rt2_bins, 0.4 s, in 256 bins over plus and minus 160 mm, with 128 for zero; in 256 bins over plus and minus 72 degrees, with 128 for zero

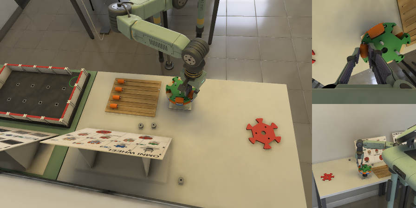R 713 131 119, 0 0 -100, -50 -87 0, 22. Base. Camera 1153 135 838, -45 -18 -88, -17 98 -12

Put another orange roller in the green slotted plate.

0 128 128 129 128 128 128 176 128 128 128
